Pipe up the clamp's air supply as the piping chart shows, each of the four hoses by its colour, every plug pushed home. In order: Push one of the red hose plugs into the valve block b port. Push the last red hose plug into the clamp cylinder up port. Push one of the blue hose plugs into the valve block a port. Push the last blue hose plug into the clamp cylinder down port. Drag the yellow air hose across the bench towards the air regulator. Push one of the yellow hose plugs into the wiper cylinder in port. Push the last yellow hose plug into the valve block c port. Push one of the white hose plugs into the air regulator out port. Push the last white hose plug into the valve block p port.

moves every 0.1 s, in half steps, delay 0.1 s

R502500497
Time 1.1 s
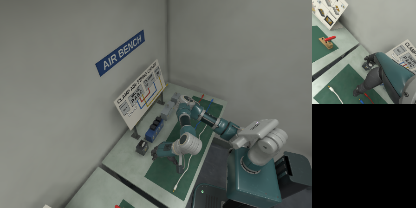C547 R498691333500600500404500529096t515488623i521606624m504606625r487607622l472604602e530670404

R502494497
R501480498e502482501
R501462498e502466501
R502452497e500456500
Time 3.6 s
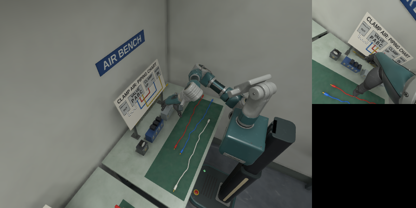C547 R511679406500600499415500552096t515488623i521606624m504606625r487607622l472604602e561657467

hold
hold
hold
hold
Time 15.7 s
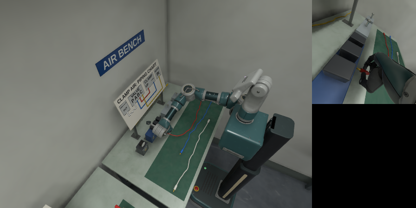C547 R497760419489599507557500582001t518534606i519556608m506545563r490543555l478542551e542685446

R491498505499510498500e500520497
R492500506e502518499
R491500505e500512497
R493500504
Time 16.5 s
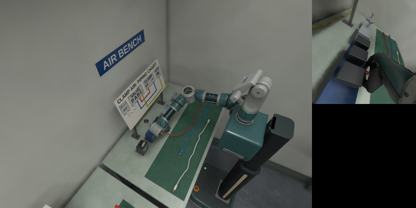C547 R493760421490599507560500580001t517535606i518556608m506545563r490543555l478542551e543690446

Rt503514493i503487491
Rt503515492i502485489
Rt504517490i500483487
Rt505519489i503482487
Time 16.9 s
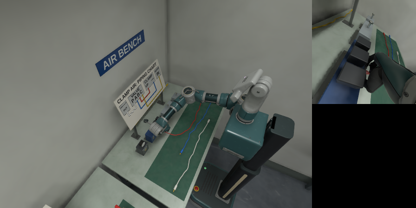C547 R493760421490599507560500580001t517535606i519556608m506545563r490543555l478542551e543690446

hold
hold
hold
R497500503
R490500506e499512496
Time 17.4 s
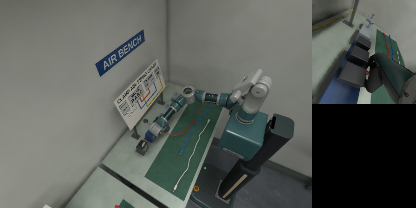C547 R493760421490599507560500580000t517535606i519556608m506545563r490543555l478542551e543690445

R484498509e500516494
R482498510e500514494
R482498513e498506494
R483500511
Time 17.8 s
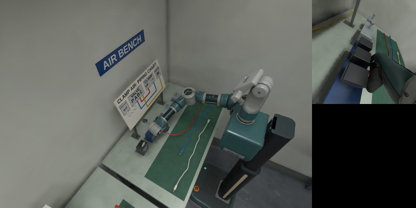C547 R491760422490599507560500580000t516536605i519557608m506545563r490543555l478542551e543693445

R485498510
R485498510t504518489
hold
hold
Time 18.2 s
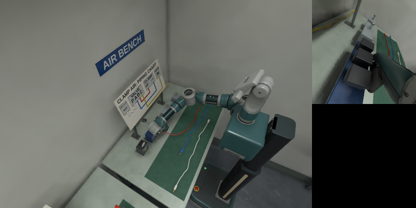C547 R490760422490599507560500580000t514536605i518557608m506545563r490543555l478542551e543693444

R494498502
R502500499
R509500495
R512500492
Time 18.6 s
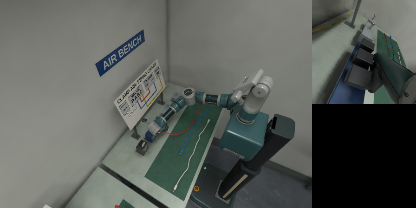C547 R490760422490599507560501580000t514536605i519557608m506545563r490543555l478542551e543693445

hold
R509500492t505516491i504484489
Rt504518489i504482487
hold
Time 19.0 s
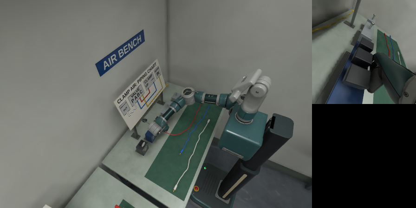C547 R491760422490599507560501580000t516536605i519556608m506545563r490543555l478542551e543693445

R506500495t503514492i503486491
R505500496t501505498i501495498
R503500497t500499500i499500500
Rt500499500i499501500
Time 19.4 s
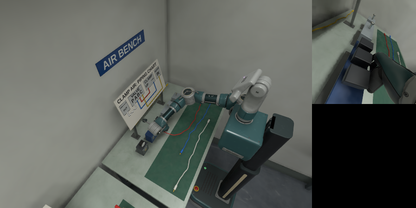C547 R491760422490599507560500580001t516535606i519557608m506545563r490543555l478542551e543693445

Rt500498500i499502499
Rt500498499i500502499
R503498497t500496501i500503500
R512486498t500496501i500503500e499482508
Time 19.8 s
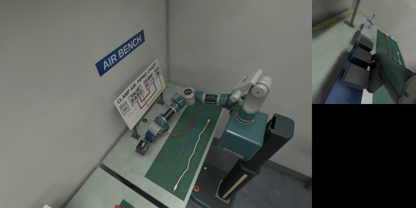C547 R492760422490599507560500580006t516532605i518560608m506545563r490543555l478542551e543693445

R525470505t500497500i499504500m500499503r500498502l500499502e502460521
R552458527t501496500i499506500m500499506r500499503l500499503e517436548
R577456550500504500500t501498500m500500506r500498507l501498506e534412568
R592466569500514500500m500500506r500500505l500499504
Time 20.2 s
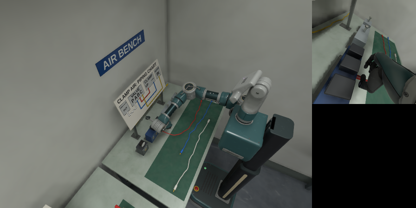C547 R501753427489599507561501580013t516527606i517566608m506544568r490541559l478540554e547680455

R596478576502526499500m500500505r500499503l500500502
R596488579500536497500m500499504r500500502l500500502e561450566
R591494577500540497500m500500503r500500502
R587494575502542499500r500500502
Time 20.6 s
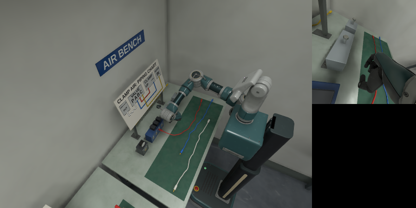C547 R521749444491599510577500564013t517527606i517567608m506543573r490541563l478540558e560670470

R589502577502544499500r500500502l501500501
R584500578503546500500
R583502574502546499500l500500501
R582502572502546499500r500499501l500499501
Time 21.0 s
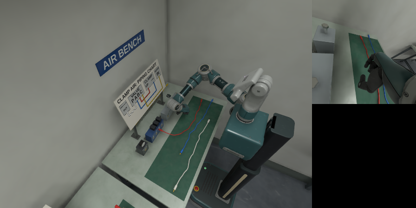C547 R539750460495599513593500536013t517527606i517567608m506544574r490541565l479540559e578671483

R580504573502548499500
R580506573502546499500
R580506573503546500500
R583508574503544500500
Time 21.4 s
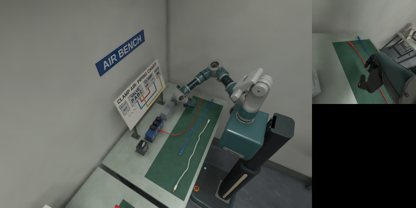C547 R556751476500599515600500503013t517527606i517567608m506544574r490540566l479539559e599672490

R584510575502542499500e595502514
R586516577502540499500e590504508
R583520574503538500500e584510503
R575528567503530500500e568516500
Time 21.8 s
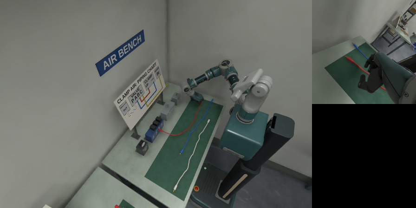C547 R574755493504599515596500473013t517527606i517567608m506544574r490540566l479539559e618673492

R563534556502522499500e550514497
R541534536500512500500e523512499
R520528517
R508514504
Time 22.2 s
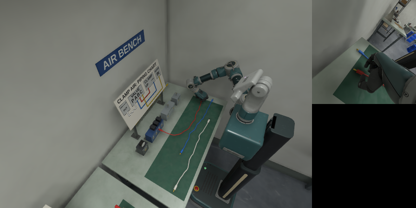C547 R583761502506599514593500463013t517527606i517567608m506544574r490540566l479539559e625676492

R503506497
hold
hold
R502506496
R502514496
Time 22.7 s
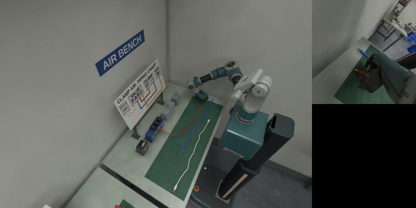C547 R584763502506599514593500463013t517527606i517567608m506544574r490540566l479539559e625676492

R503522495502498499500
R502524493t501503500i501497500
R502520496t501505500i501495500
R500512497i501495500
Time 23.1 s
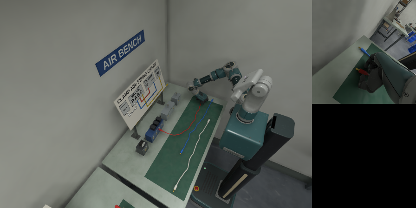C547 R584767501506599515593500464011t517528606i518566608m506544574r490540566l479539559e623678492

Ri500495500
Ri500495500
Rt499501500i500495500
Rt500502500i501495500
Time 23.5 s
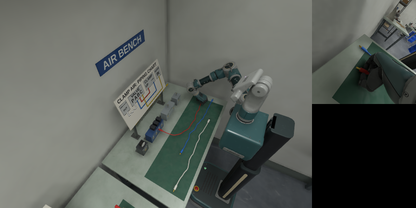C547 R584768501506599515593500464004t518532606i518559608m506544574r490540566l479539559e623678492

Rt500501500i500499500
Rt501507497i501494496m500500499r500500499l500500499
Rt502514492i503487491m500500497r500500497l501500497
Rt502519489i504482488
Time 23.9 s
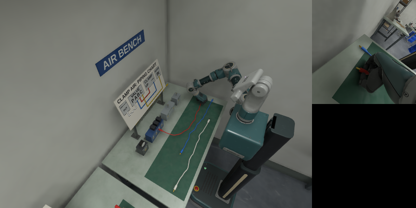C547 R584768501506599515593500464001t518534606i519557607m507544574r490540565l479539559e623678492

Rm500500497r500500497l501501497
Rt502519490i504482489m500500497r500500497l501500497
Rm500500497l500500498
Rm500500497r500500497l500500498
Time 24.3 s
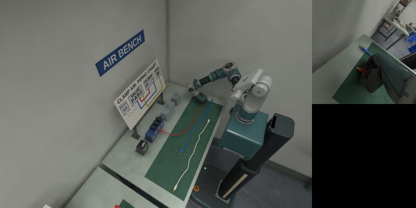C547 R584768501506599515593500464000t518535605i519556607m507544570r490540561l479539555e623678492

R500496497t503519489i504482488m500500497l500500498
R498484494m500500497r500501497l500501498
R491468486500498500500
R472456466500490500500m500500497r500501498l500501499
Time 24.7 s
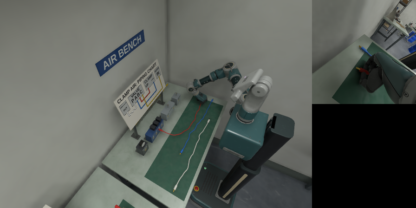C547 R584766501506599515593500464000t518535606i519556608m507544566r490540558l479540553e624677492

R454452445500482500500
R443460433500470500500
R442470431500460500500m500501499r500501499l500501499e445484500
R445482434499454498500e438486498
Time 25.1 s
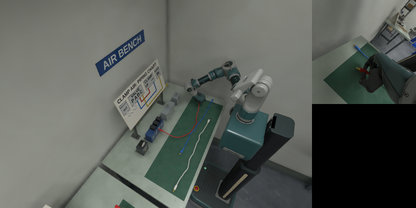C547 R574758490503599516598500480000t518535606i519556608m507544563r490541557l479541552e615674492

R447488435497452500500e439490496
R450490438497452500500r500502499e440494493
R451492439497452500500e437492490
R454496442500452500500
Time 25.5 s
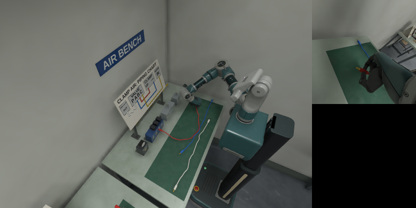C547 R563755477498599515599500515000t518535606i519556608m507545563r490543556l478541551e602672491

R454496442500452500500
R454498439497452500500
R454498439497452500500
R453498438498452501500
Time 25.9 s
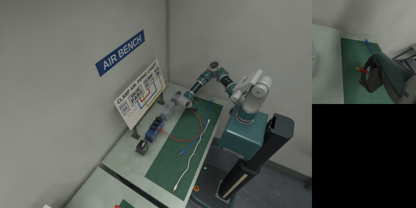C547 R552755465494599512587500548000t518535606i519556608m507545563r490543556l478541551e588672487

R450500435500452500500
R442504431500454500500
R437508428498458501500e423500458
R436514434498470501500
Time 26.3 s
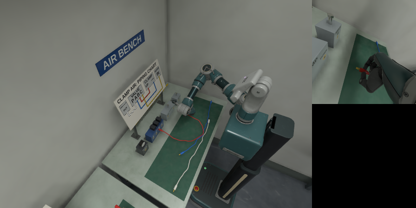C547 R541756451490599509566500575000t518535606i519556608m507545563r490543556l478541551e573672479

R441518443500482500500
R456518464
R474514485
R487508498
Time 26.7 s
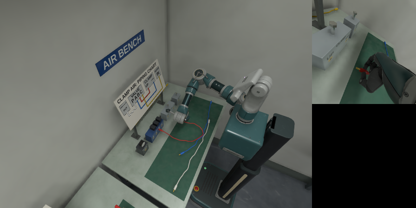C547 R530759441490599508557500582000t517535606i519556608m507545563r490543556l478541551e563675472

R496504498
hold
hold
hold
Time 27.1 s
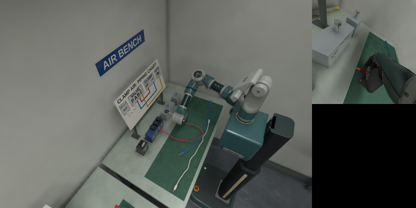C547 R529760441489599507557500582000t517535606i519556608m507545563r490543556l478541551e562675472

hold
hold
hold
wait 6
R499500498
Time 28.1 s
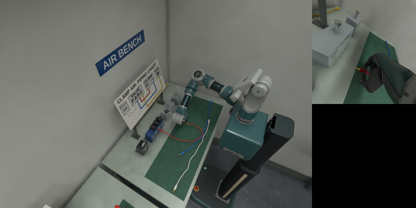C547 R529760441489599507557500582000t517535606i519556608m507545563r490543556l478541551e562675472

R485498507
R472498516
R457498526
R449498530
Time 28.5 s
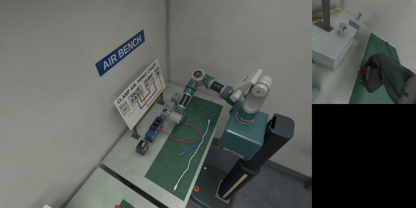C547 R523760445490599507557500582000t517535606i519556608m507545563r490543556l478541551e562675472

R457496523
R470496515
R485498504
hold
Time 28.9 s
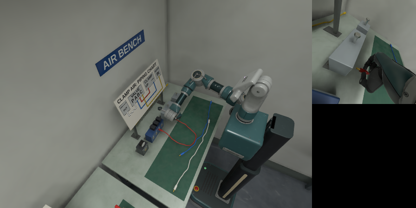C547 R516760449490599507557500582000t517535606i519556608m507545563r490543556l478541551e561675471

hold
R502498499
hold
hold
hold
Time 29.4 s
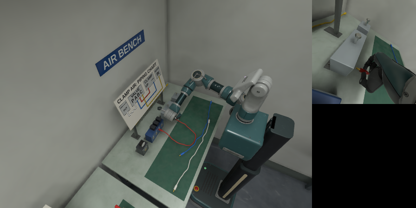C547 R516760449489599507557500582000t517535606i519556608m507545563r490543556l478541551e561675471

R496500501
R493500504
R491500505
R491498505
R490498503
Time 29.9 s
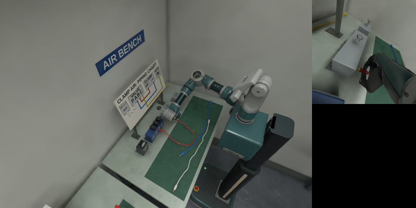C547 R515760450489599507557500582000t517535606i519556608m507545563r490543556l478541551e560675470

R490498503
R491500502
R491500502
hold
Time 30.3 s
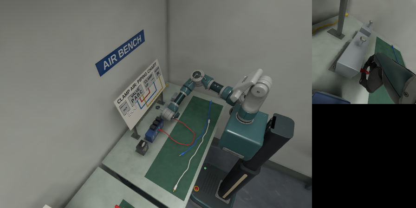C547 R513760451489599507557500582000t517535606i519556608m507545563r490543556l478541551e560675470

hold
hold
R491498502
R485498504t505519489
R482498507
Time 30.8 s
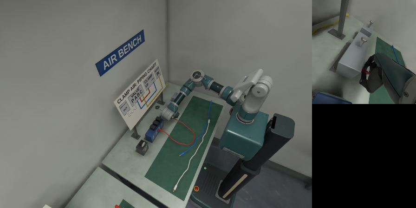C547 R512760452489599507557500582000t517535606i519556608m507545563r490543556l478541551e560675470

R481498508
R479498510
R482498510
R484498509t504518489
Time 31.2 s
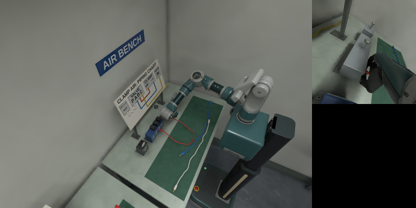C547 R510760453490599507557500582000t516536605i519556608m507545563r490543556l478541551e559675469

R484498509
hold
hold
R494498502
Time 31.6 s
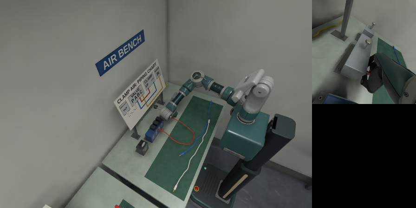C547 R509760453490599507557500582000t514536605i519556608m507545563r490543556l478541551e559675469

R500498500
R506500495
R509500492
hold
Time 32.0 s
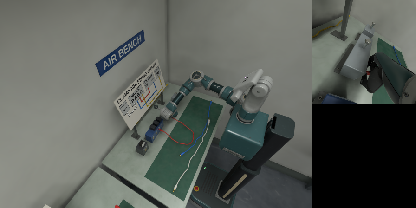C547 R510760453489599508557500582000t515536605i519556608m507545563r490543556l478541551e559675469

hold
R506498495
hold
Rt503514492i503486490
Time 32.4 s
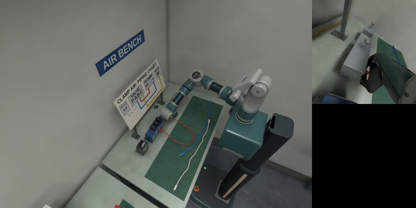C547 R510760453489599507557500582000t516535605i519556608m507545563r490543556l478541551e559675470

R505500496t501505497i501495497
R503500497t500499500i500501500
hold
Rt500498500i500501500
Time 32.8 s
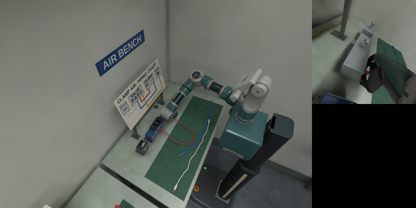C547 R510760453489599507557500582002t516534606i519558608m507545563r490543556l478541551e559675470

Rt500498500i500502500
R502498496t499495501i499504500
R505486490
R512470480500498500500t500497499i500503499m500500501r500499501l500500501
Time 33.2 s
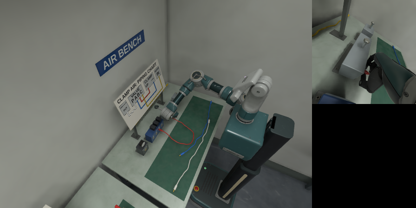C547 R511759452489599507557500582009t515529607i518561608m507545563r490543556l478541551e560675470

R520458452500494500500t501496499i500506499m500499505r500498504l500499503
R523454425500488500500t501499500i499505500m500499506r500499503
R522464405500478500500m500500506r500498506l501498505e473462468
R523478400501468502500t501501501m500500506r500499504l500500503e463456456
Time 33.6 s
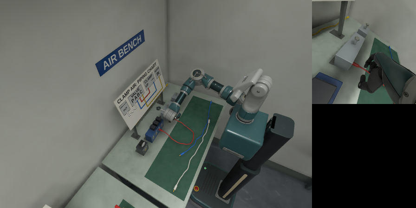C547 R515751439488599506549501587013t516527606i517567608m507544569r490541560l478540554e557669467

R523490400500460500500t501500500m499499505r500500504l500500503e464472454
R519496405500456500500r500500502l500500502e467488457
R520504409500454500500r500499503l501499503
R519500411498454501500
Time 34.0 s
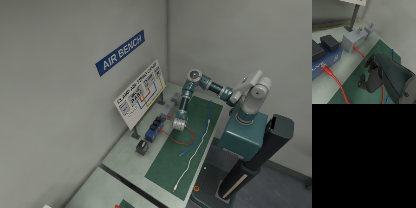C547 R519750419486599503520500598012t517527606i517567608m506543574r490540564l478539558e549665457

R517504412498454501500
R517504412500454500500
R519508411500454500500e471538459
R518512409500454503500e475574471
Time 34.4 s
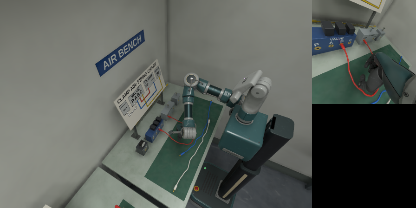C547 R523750400486599498486500599013t517527606i517567608m506543574r490540566l479539559e543667447

R519518408500456503500
R519524408498460501500e484600459
R518534416500466500500e494618468
R517542433500474500500e501606470
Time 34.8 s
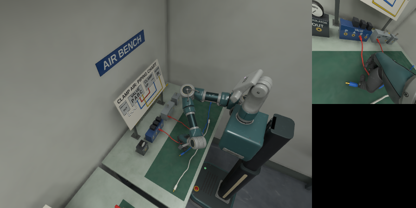C547 R527756381487599493458501591013t517527606i517567608m506543574r490540566l479539559e539688439

R511536457500484503500e503568476
R508530478e507546489
R502518493500498500500e504522499
hold
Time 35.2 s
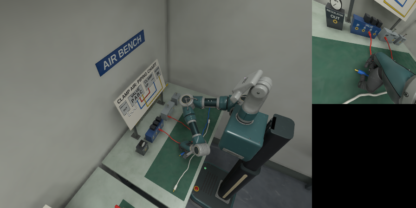C547 R528762375487599493452500588013t517527606i517567608m506543574r490540566l479539559e540698435

hold
R502498499
R502500499
R501508502e505510506
R501516504e511520509
